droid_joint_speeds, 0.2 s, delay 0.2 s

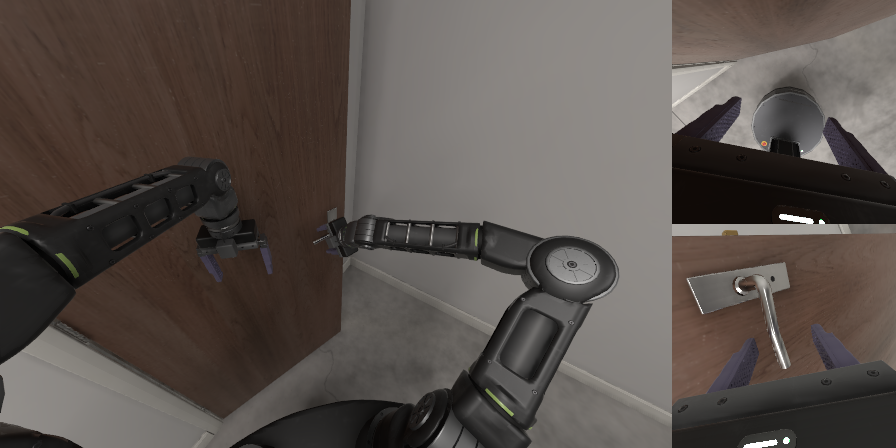R joints 53 34 74 120 -92 31 -41, 606 -89 1022, 67 32 -67, -61 -28 -74, 71. L joints -50 9 -32 99 -15 81 22, 441 139 1114, 0 0 -100, 0 -100 0, 110. Torso joints 549. Camera 55 -17 1567, 75 -15 -65, -19 -98 0

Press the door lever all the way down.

[-0.17, 0.11, -0.12, -0.12, -0.07, 0.05, 0.03, 0.84, 0.00, 0.00, 0.00, 0.00, 0.00, 0.00, 0.00, 0.00, 0.000]
